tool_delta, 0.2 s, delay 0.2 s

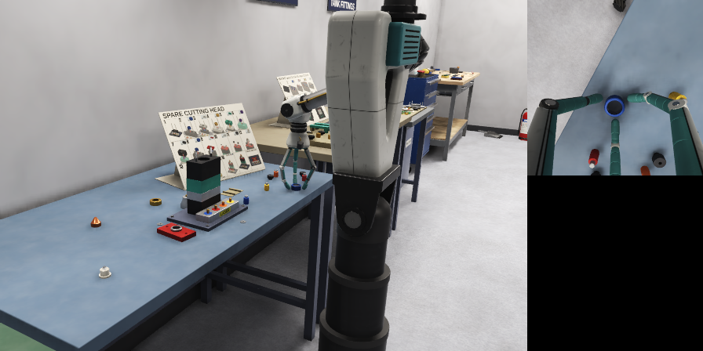R 134 531 1639, 0 100 0, -88 0 48, 50, tips 0 -32 199, 27 16 199, -27 16 199. Base. Camera 548, 1 29 96, 100 -3 0

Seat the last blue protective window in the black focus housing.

R500500500500500500491t500506500i496498500m503498500 B500500500
